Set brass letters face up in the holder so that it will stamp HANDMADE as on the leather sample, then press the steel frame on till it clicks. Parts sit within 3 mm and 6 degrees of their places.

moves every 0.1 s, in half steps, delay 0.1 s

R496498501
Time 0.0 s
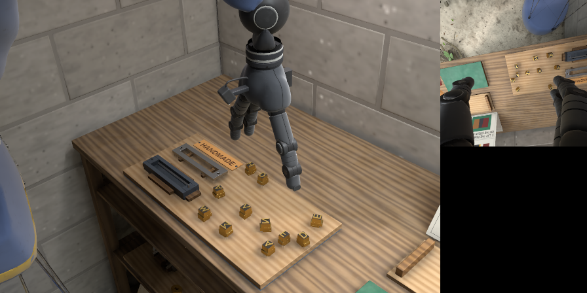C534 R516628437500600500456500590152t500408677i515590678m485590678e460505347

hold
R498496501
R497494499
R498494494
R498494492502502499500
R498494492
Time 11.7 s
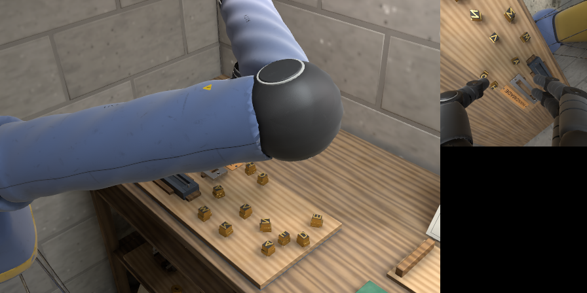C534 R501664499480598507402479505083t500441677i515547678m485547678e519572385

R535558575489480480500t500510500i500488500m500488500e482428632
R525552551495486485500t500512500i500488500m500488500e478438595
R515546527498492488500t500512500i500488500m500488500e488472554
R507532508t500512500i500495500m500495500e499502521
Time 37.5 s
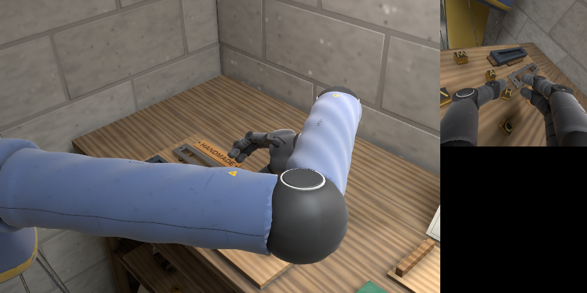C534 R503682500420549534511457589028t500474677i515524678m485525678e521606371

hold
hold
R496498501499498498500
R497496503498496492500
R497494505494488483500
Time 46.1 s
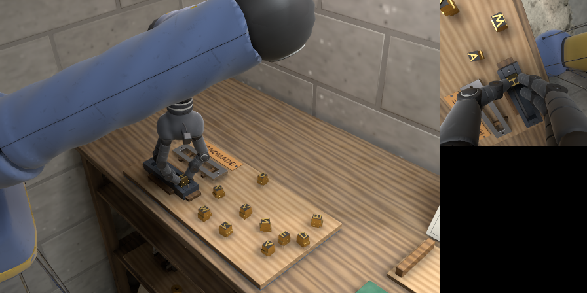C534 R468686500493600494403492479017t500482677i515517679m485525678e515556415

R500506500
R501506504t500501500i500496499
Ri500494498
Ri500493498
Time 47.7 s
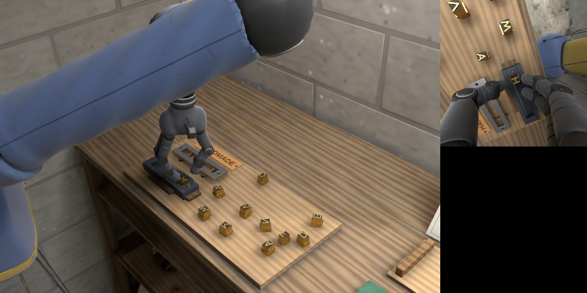C534 R471682499493600494405492471029t500475677i515525679m485527679e514553412

R569496471507434502500
R574500468507430502500e500500435
R570504469507434502500e497498444
R550508480504452501500
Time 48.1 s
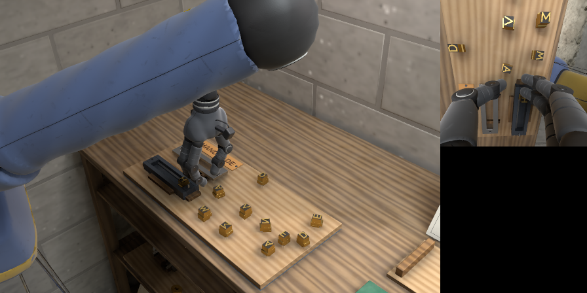C534 R488682492494600496433493426027t500475676i515524678m485525679e513551398

R528512489502472499500
R509512495501486497500
R502508499
R498504501
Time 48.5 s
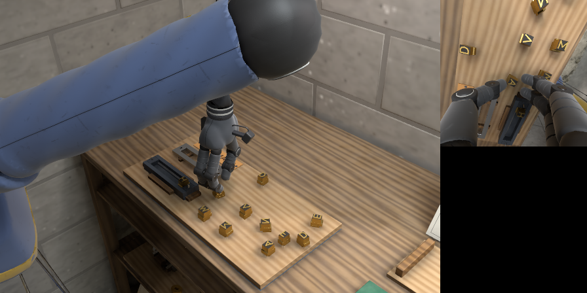C534 R492685490494600497444494417027t500475676i515524678m485525678e513553396

hold
hold
R498498501
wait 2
R496504501
R496512501
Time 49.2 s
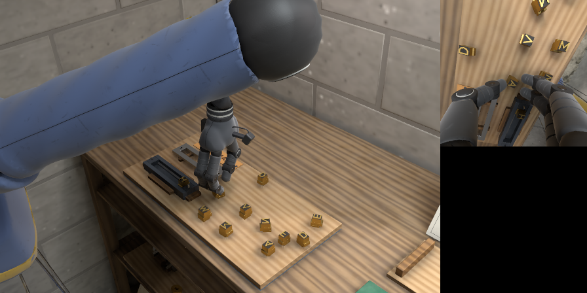C534 R492685490495600497444494418027t500475676i515524678m485525678e514553396

R498520501
R499520503
R496516501
R496510501
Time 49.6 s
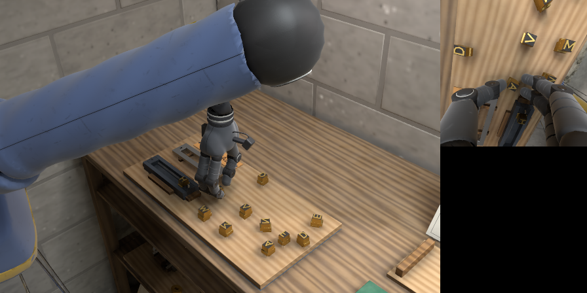C534 R492689490495600497444494418027t500475676i515524678m485525678e515556397

hold
hold
hold
Rt500505501m500496501
hold
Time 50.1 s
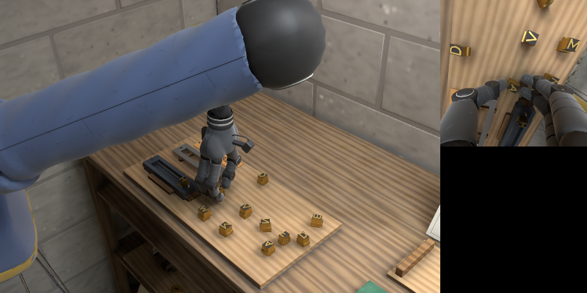C534 R492691490495600497444494418027t500475677i515524678m485525679e515557398

Rt500506500m500496500
Rt500504499m500494499
Rm500494499
Rm500495499
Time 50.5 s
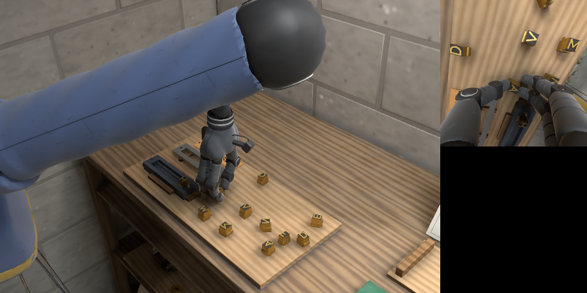C534 R492691490495600497444494418018t500481677i515524678m485519679e515557398

Rt500502500m500494499
Rt500504500m500494499
Rt500505499m500493498
Rt500506498m500492497
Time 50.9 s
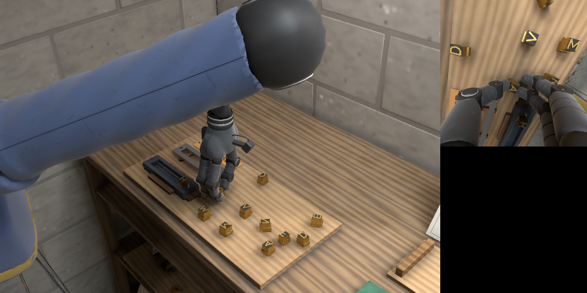C534 R492691490495600497444494418017t500481677i515524678m485517679e515557398

R498498501t500506497
Rt500507496
R498496501
R498486501
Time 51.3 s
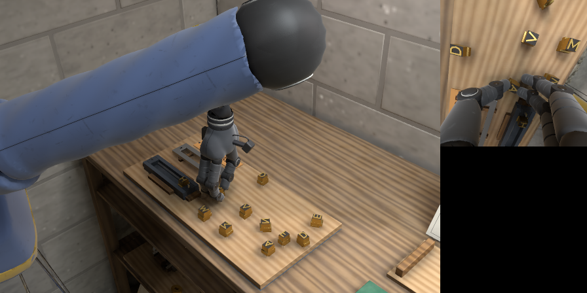C534 R492691490495600497444494418016t500482676i515524678m485517679e515557398

R498474501500502500500
R496454501
R494440502500506500500e484466484
R490450503500524500500
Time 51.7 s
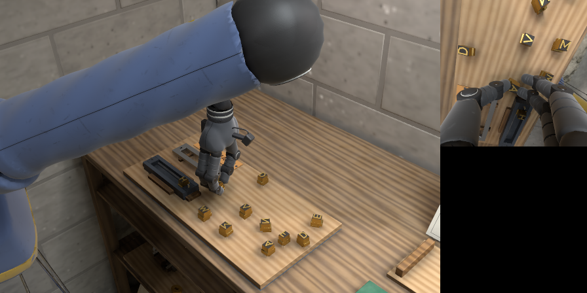C534 R492684490495600497442495418016t500482676i515524678m485517679e514554396

R483472507498542501500
R478490509498562501500
R471496514500578500500e507518496
R468498512500586500500e506516494
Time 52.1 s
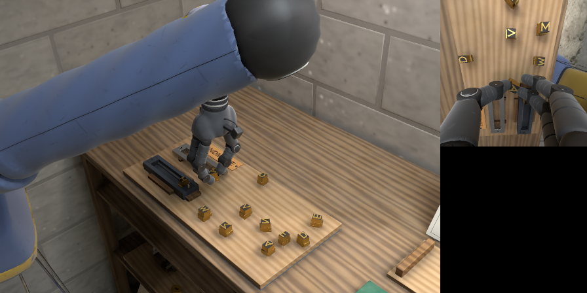C534 R488679492494600499417494445016t500482676i515524678m485517679e513552394

R467496515500588500500e507516496
R467496515501586502500e507518496
R469498514501584502500e506516500
R468498512500584500500e506514504
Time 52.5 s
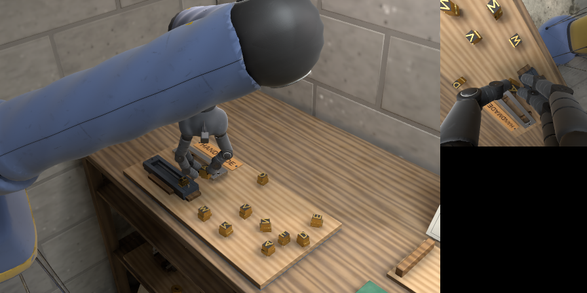C534 R482679495494600503400494506016t500482676i515524678m485517679e514554394

R468498512500584500500e505514509
R469496514500584500500e506510511
R468496512500584500500e505508515
R468498512500584500500e504506520
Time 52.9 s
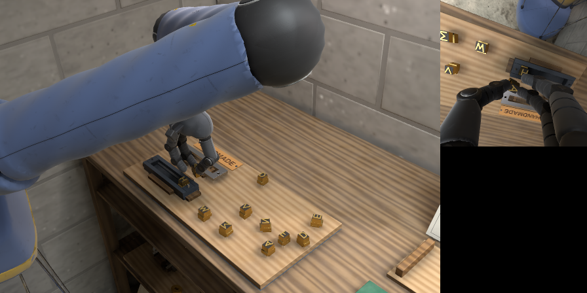C534 R475679497497600506423494564016t500482676i515524678m485517679e515556397

R467498515501582502500e500502527
R469498514500582500500
R471498514500584500500
R468498512500584500500e500502538
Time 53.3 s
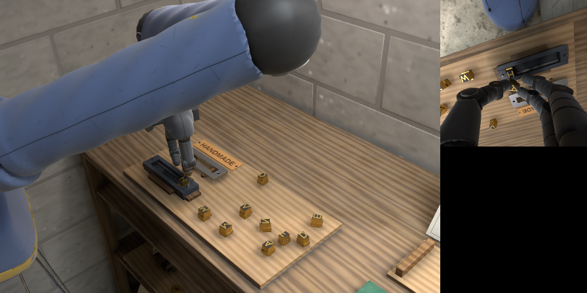C534 R469679500501600506475494597016t500482676i515524678m485517679e515556404

R468498512500582500500e497496541
R473502513500570500500e498500539
R480506509500552500500e502508527
R487510504500532500500e503512516
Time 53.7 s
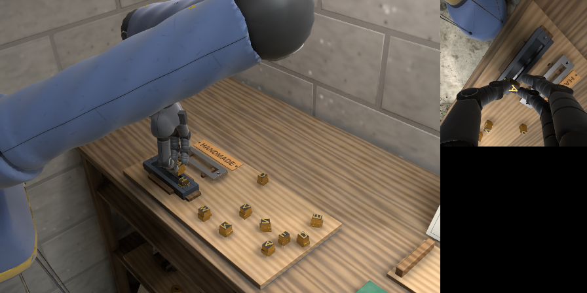C534 R464680503504600505530494595016t500482676i515524678m485517679e514555414

R494510502500514500500e504512505
R496506501
hold
R496500501
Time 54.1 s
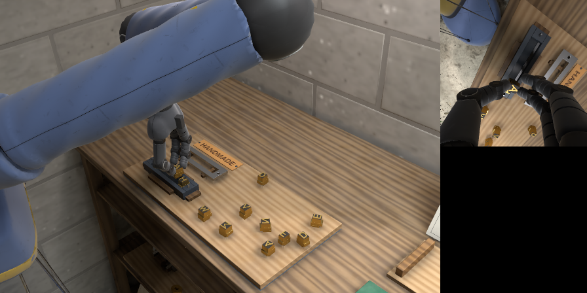C534 R463682503505600504540494592016t500482676i515524678m485517679e515556417

hold
R498498501
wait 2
R501506497504498494500
R504512494508494491500
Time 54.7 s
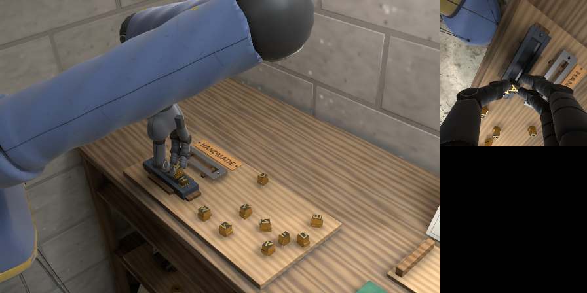C534 R463682503505600504539494592016t500482676i515524678m485517679e515557417

R501512491
R500510494
R497506497
R495502497
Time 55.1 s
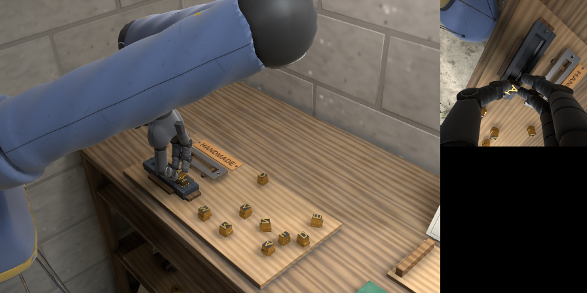C534 R464685502508599508537490592016t500482676i515524678m485517679e516559416

R495500497
R495502497
R496504499
R498504501
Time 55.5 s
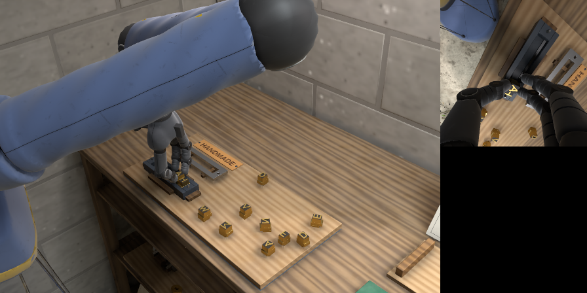C534 R463686501508599508537490592016t500483676i515524678m485518679e516560416

R499504503
R499504504
hold
R499502503m500496499
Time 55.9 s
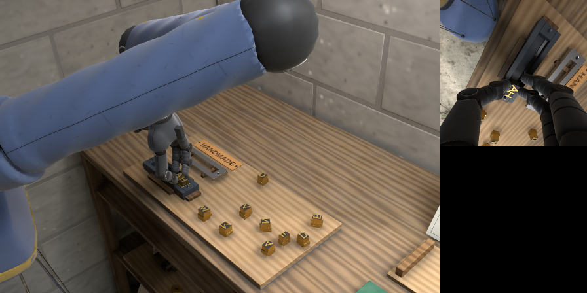C534 R464688502508599508537490592016t500483675i515524678m485518679e516561416

Rt500504499m500493498
Rt500503499m500492497
Rm500492497
Rm500494498
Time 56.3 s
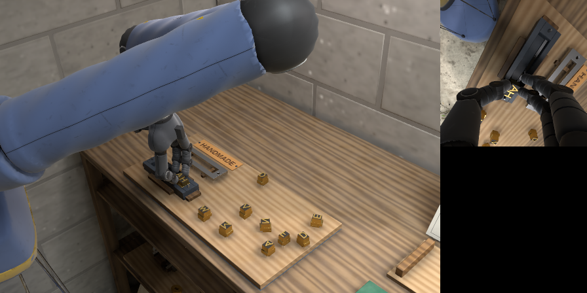C534 R464688502508599507537490593016t500483675i515524678m485518679e517561417

R498500501t500501500m500498500
R498498501t500499500i500501500m500501500
R498494501t500498500i500503500m500502500
R498490501t500496500i500504500m500503500
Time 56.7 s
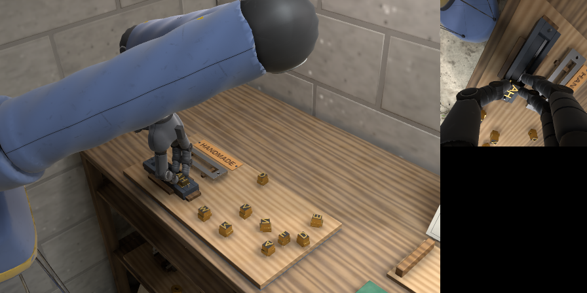C534 R464688502508599507537490592017t500483675i515524678m485519680e517561416

R498478501t500496500m500504500
R502468499499496498500i500499500e494476481
R510470491499484498500t500497501i500497500m500504499e496482463
R521480481500468500500t500497501m500502499e502498436
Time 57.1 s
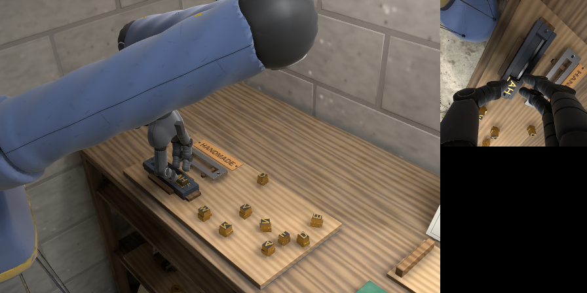C534 R464684501508599508536490593025t500478675i515528678m485523680e515558415

R538490469500450500500i500498500m500501499e506514410
R550496459498438501500e505520398
R553498457498432501500t500499500e501522394
R552498460498430501500e498522402
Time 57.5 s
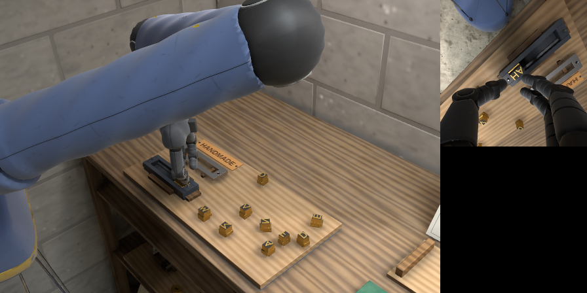C534 R472681495505599510502490599027t500476676i515525678m485525679e516559398

R552498460498430501500e494520411
R553498457497428499500e492516416
R555498455497428499500e489512426
R552498454497428499500e487512435
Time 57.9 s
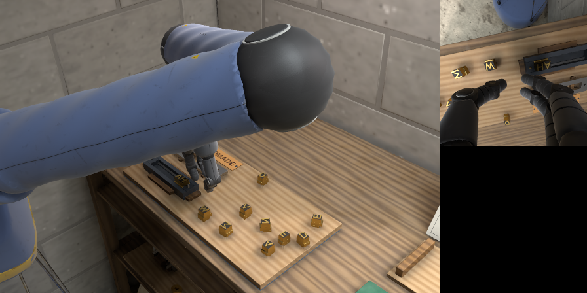C534 R485681484499600510446491583027t500475676i515524678m485525679e514562375

R553496457497428499500e488506443
R553498457497428499500e489506447
R555496455499426498500e486504456
R557496454499426496500e487500460
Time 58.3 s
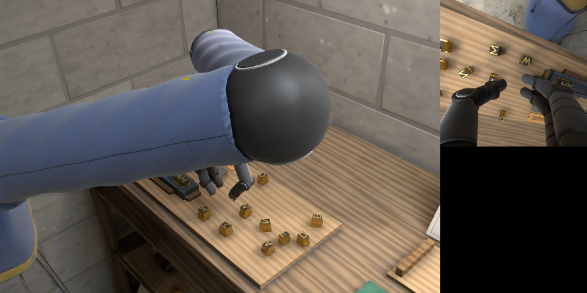C534 R496681476494600507414491550027t500475676i515524678m485525679e512563367

R555496455499424496500e488498470
R556498452497424497500e489496474
R555500455497428497500e491496478
R552502458499432496500e492498482
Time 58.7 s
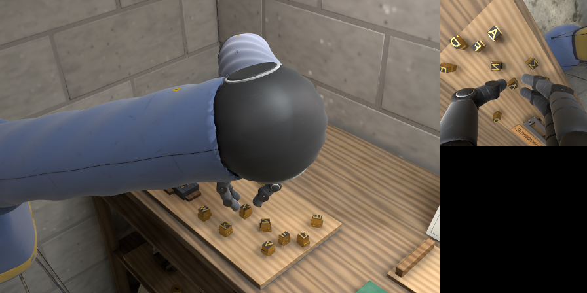C534 R509681465493600503400493495027t500475676i515524678m485525679e509563359

R538508469499448498500
R522510482499468498500
R506512492499484498500
R499510498
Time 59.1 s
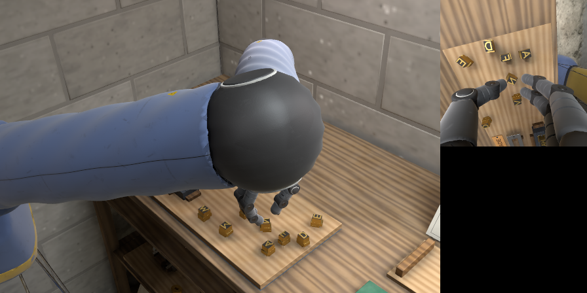C534 R518684458493600500410494457027t500475676i515524678m485525679e508563356

R496506501499500498500
hold
hold
R499506503
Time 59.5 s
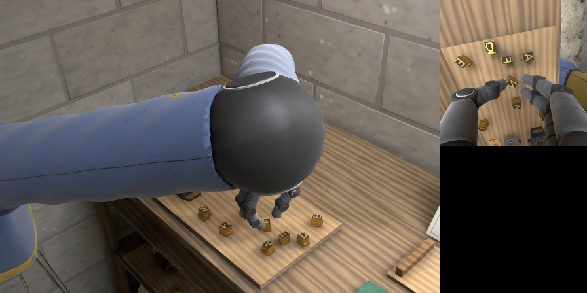C534 R518685458493600500410494456027t500475676i515524678m485525679e508563356

R499514503
R499520503
R499520503
R497514503
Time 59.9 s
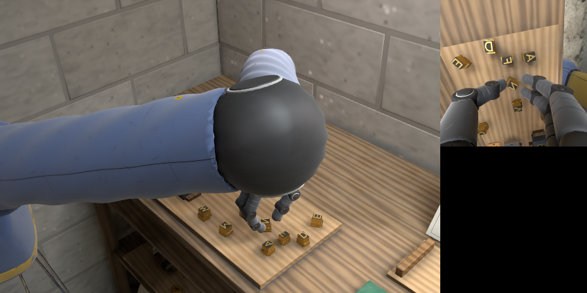C534 R518688458493600500410494456027t500475676i515524678m485525679e509565357

R496508501
hold
R498500501
hold
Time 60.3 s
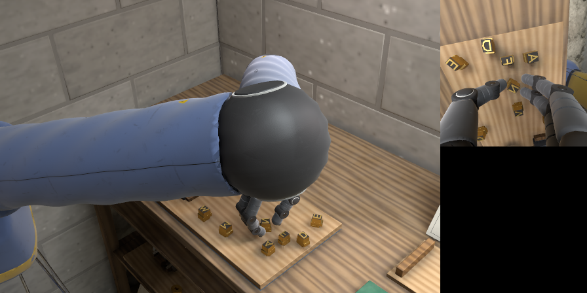C534 R518691458493600500410494456027t500475676i515524678m485525679e510567358

hold
Rt500505501m500496501
hold
Rt500505500m500496500
Rt500504500m500494499
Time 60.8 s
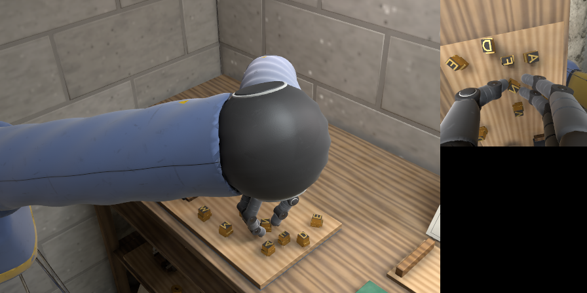C534 R518691458493600500410494456021t500479677i515524678m485522679e510567358

Rm500494499
Rm500495499
Rt500502499m500494499
Rt500503498m500493498
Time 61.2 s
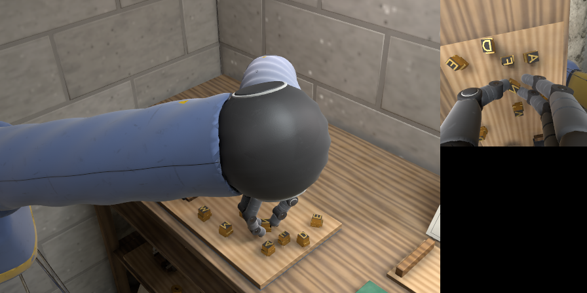C534 R518691458493600500410494456018t500481677i515524678m485518679e510567358

Rm500493498
Rt500505497m500492497
hold
Rt500507498
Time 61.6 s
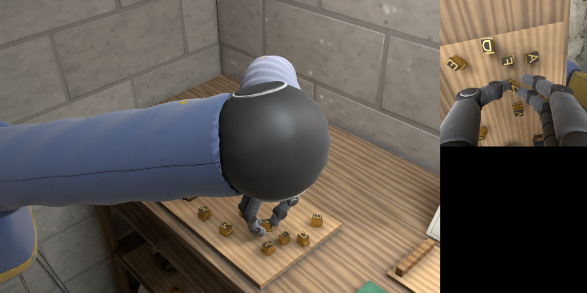C534 R518691458493600500410494456017t500481676i515524678m485517679e510567358

R498494501
R496484501
R496470501e493484498
R495450504500502500500e489472497
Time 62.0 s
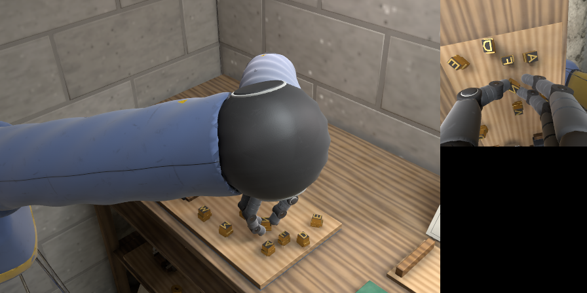C534 R518690458493600500410494456016t500482676i515524678m485517679e510566357

R492436509500508500500
R476450518500526500500
R460474532498546501500
R447492543498560501500
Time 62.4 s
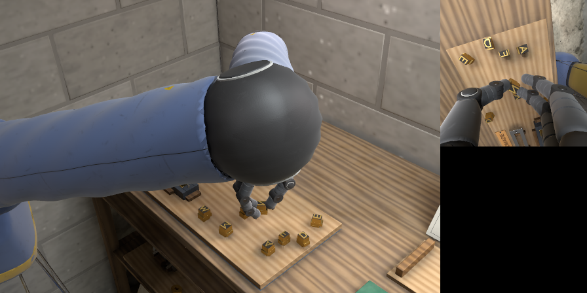C534 R515679461494600501405494469016t500482676i515524678m485517679e507561357

R442498548500568500500e511504528
R438498549500572500500e512502530
R436496550500574500500e514504536
R435496553501574502500e515506539
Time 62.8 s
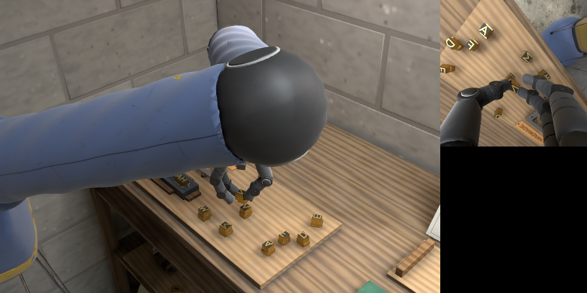C534 R503679471495600503402495520016t500482676i515524678m485517679e510561364

R436496550503572501500e512502542
R438496549502572499500
R438496549501574502500
R436498550501572502500e513500561
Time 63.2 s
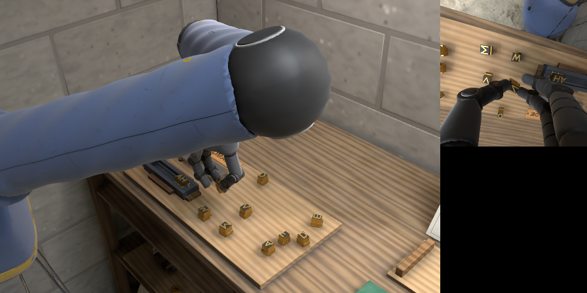C534 R488679483498600506432495573016t500482676i515524678m485517679e514560379

R438498549500570500500e511492566
R438496549500570500500e509494573
R438496549503570501500e506498572
R438498549503572501500e501494582
